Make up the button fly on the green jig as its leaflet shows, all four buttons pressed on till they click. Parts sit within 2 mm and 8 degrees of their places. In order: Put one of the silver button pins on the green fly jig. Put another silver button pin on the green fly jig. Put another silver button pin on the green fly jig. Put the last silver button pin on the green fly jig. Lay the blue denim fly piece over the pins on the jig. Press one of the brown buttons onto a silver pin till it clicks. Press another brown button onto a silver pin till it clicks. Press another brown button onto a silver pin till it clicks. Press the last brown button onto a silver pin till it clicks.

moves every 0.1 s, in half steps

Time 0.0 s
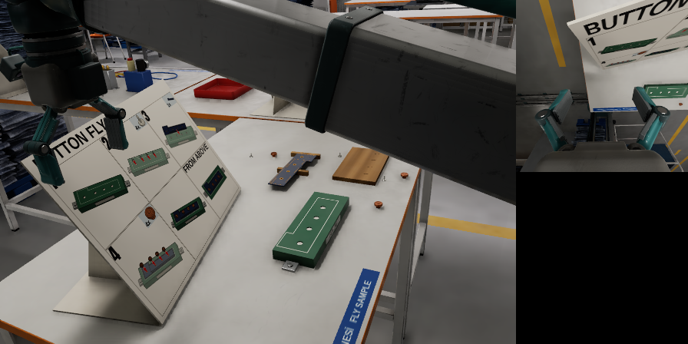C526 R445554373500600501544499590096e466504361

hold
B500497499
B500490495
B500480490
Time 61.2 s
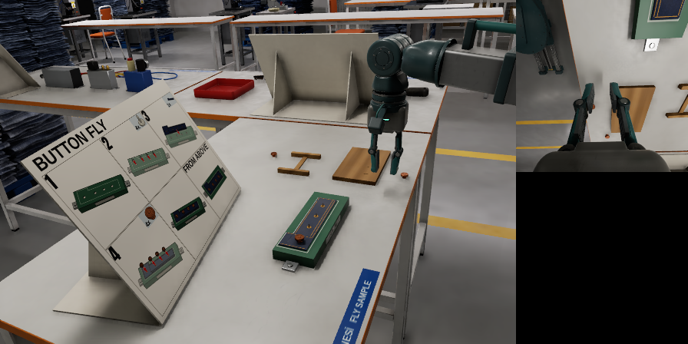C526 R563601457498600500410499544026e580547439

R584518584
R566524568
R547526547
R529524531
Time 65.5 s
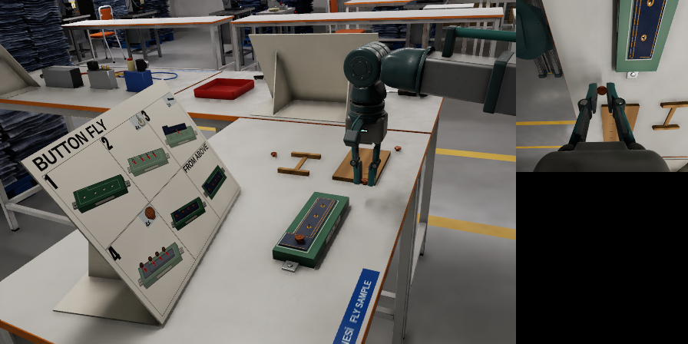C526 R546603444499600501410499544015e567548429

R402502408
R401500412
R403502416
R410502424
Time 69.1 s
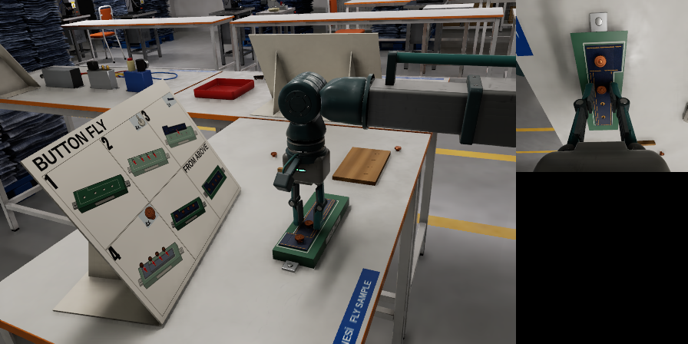C526 R517607418499600500410499544026e540552409

R497456533
R491460567500500500504
R486476599
R483492622
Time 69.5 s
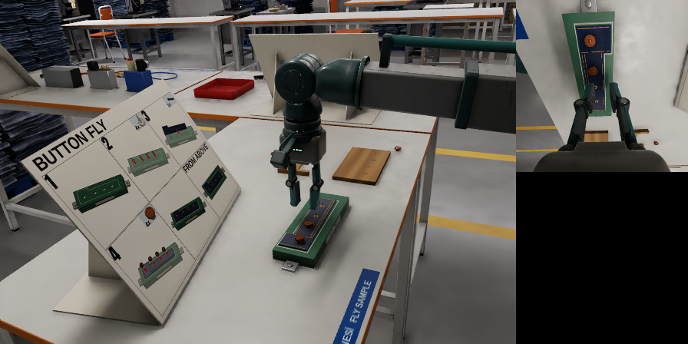C526 R516601428499600500410499544026e539547417

R483500629
R483500632500500500497
R480500635
R479502636
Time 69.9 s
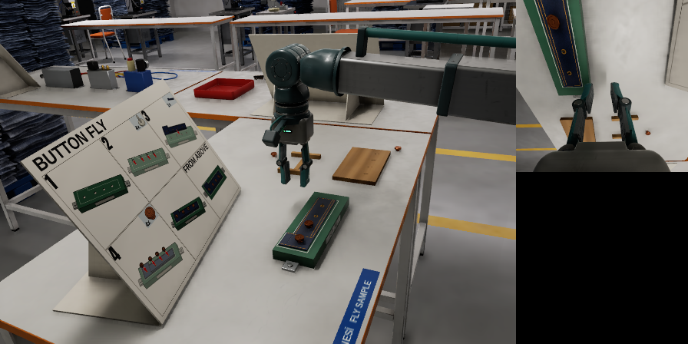C526 R513601450499600500410499544027e534546438

R479504636
R480504635
R480502635
R480502635
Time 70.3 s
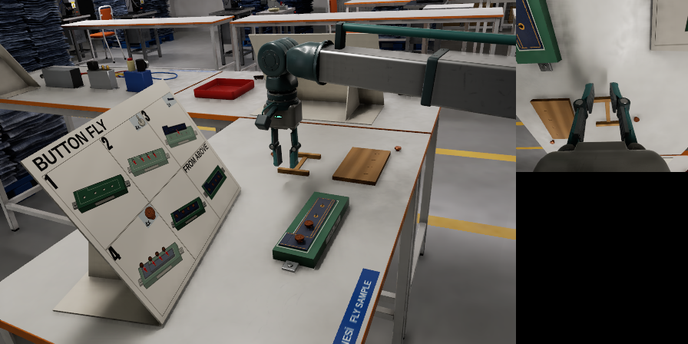C526 R509601473499600500410499544027e529547459

R480500635
R480502635
R480504635
R482514623
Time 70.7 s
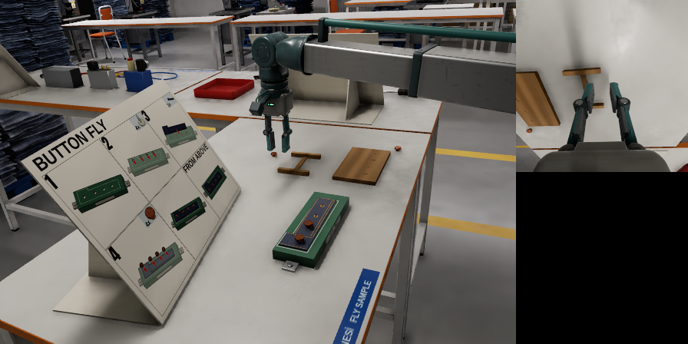C526 R505602497499600500410499544027e525547481

R486520606
R491526577
R493524551
R498520529
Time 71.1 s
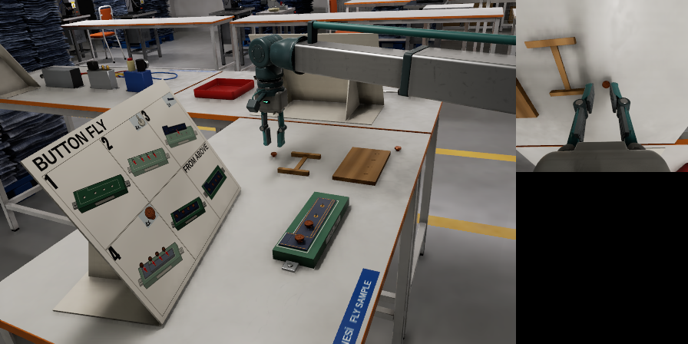C526 R503605512499600500410499544027e522550495

R498516516
hold
hold
R499502502
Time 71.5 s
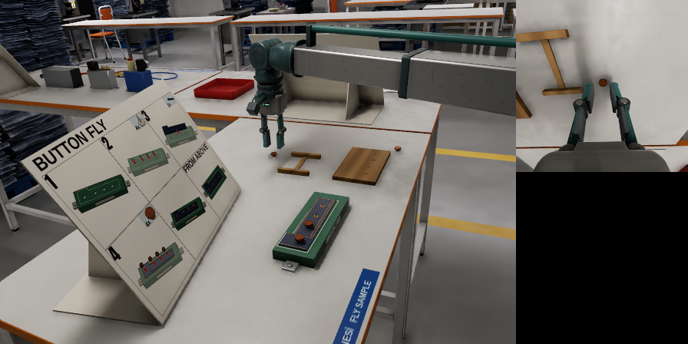C526 R503607514499600500410499544027e521552497

hold
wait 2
R500512500
R498522499
R498530499
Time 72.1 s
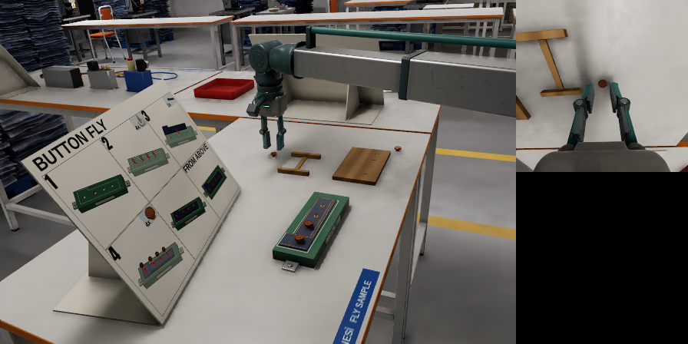C526 R503609514499600500410499544027e521554497

R498528499
R500520500
R500514500
R500508500
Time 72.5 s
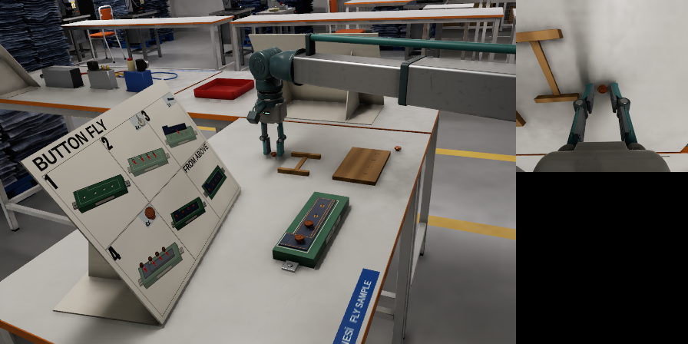C526 R503613514499600500410499544027e521557497

hold
R500502500500500500473
hold
hold
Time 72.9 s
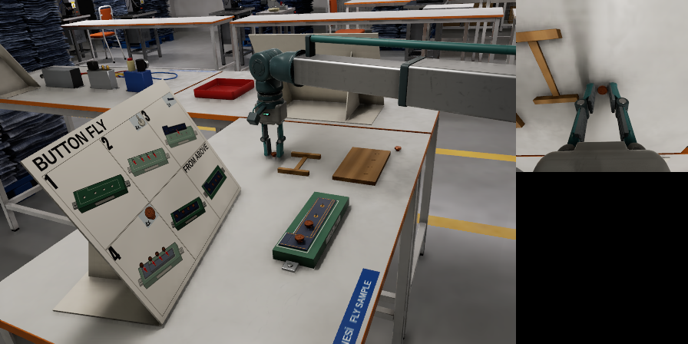C526 R503614514499600500410499544018e521558497

hold
hold
hold
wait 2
R500490500
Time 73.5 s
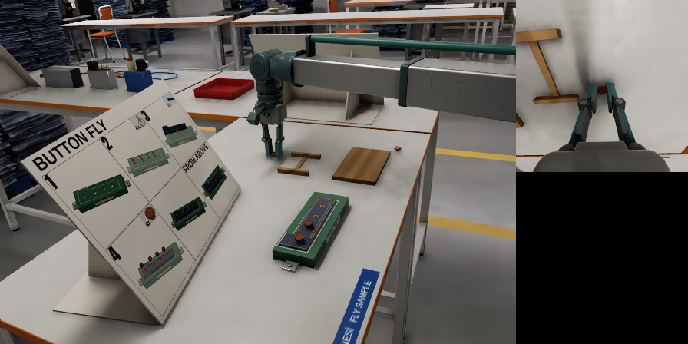C526 R503614514499600500410499544015e521558497

R500476497
R501456493
R503442480
R508444448
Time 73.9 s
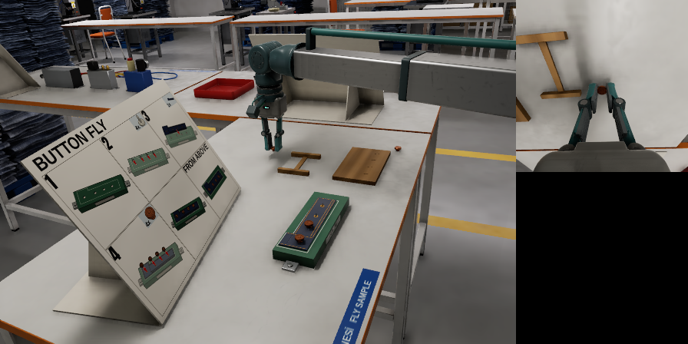C526 R503608513499600500410499544015e521552496

R514460414
R521480389
R527492381
R529498375
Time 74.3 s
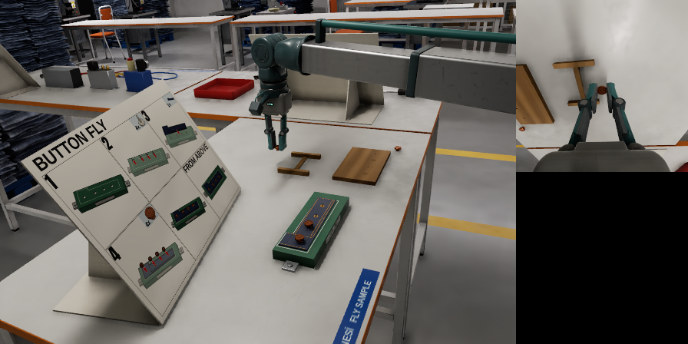C526 R506603496499600500410499544015e525548480

R529500373500500500500
R527500371
R526500373
R525500375
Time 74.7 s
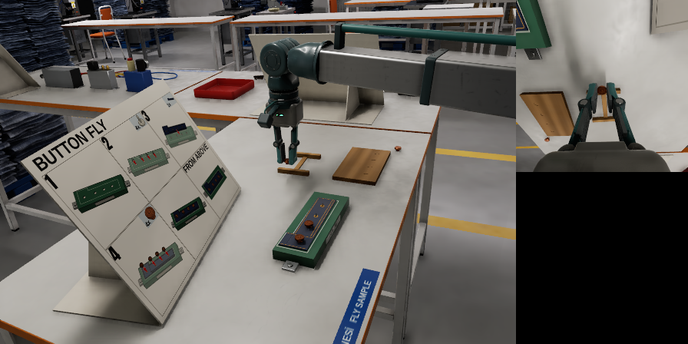C526 R511602474499600501410498544015e531548459

R525500375
R525502372
R525504372
R523504373
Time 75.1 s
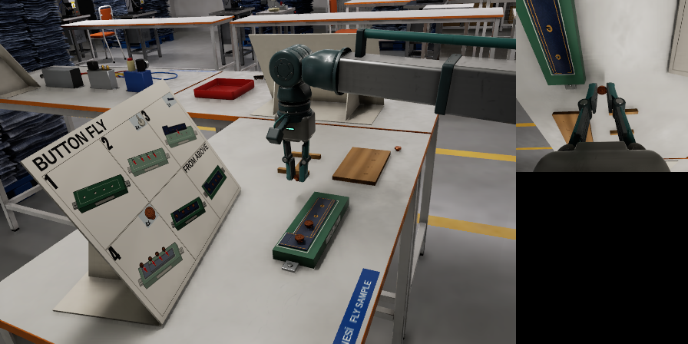C526 R515603453499600501410498544015e537548439

R522504378
R520500391
R517500404
R513500429
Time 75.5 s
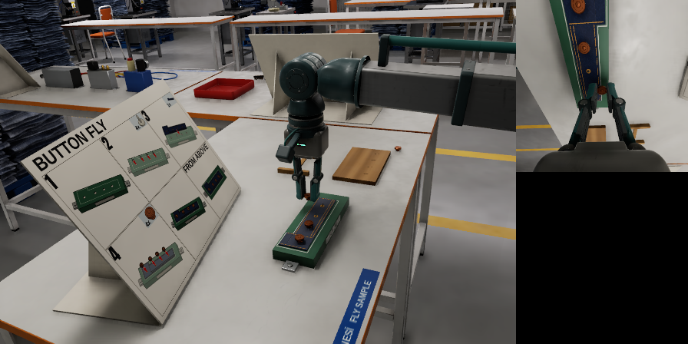C526 R519603433499600501410498544015e541548422

R510500449
R508500468
R506500479
hold
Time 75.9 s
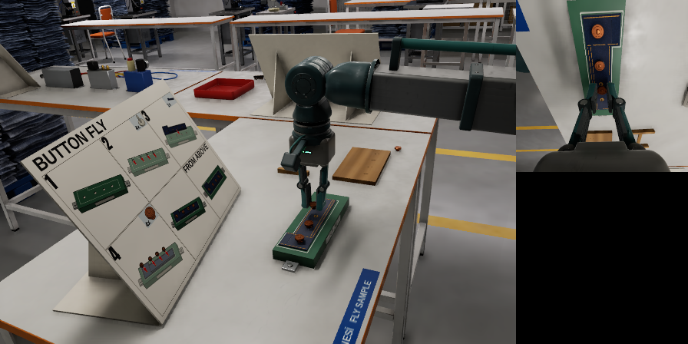C526 R520603426499600501410499544015e543548415

R501500496
hold
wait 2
R502512507
R506522512
